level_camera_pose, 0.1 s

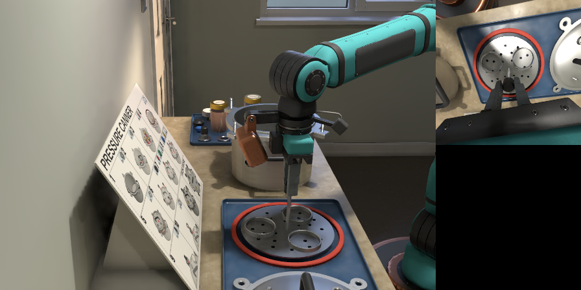R 146 461 849, 0 100 0, 9 0 -100, 24. Camera 1439, 0 40 92, 100 0 0
R536615462500600500509500400024

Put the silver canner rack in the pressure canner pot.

R536615462500600500509500400000
